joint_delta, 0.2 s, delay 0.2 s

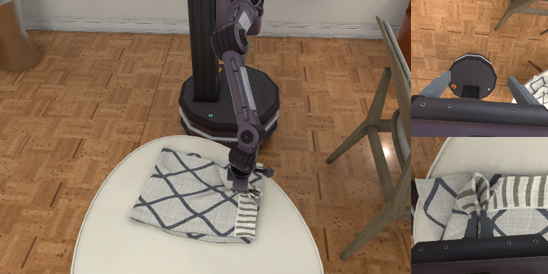R joints 41 105 -104 63 -40 43 -117, 84 -724 419, 0 17 -98, -4 -98 -17, 5. L joints 168 -1 -124 91 -48 78 -172, 372 -49 875, 0 0 -100, 0 -100 0, 110. Torso joints 329. Camera 86 -1522 1489, -10 69 -71, 99 11 -3

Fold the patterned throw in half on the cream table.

R503502496502506500502515
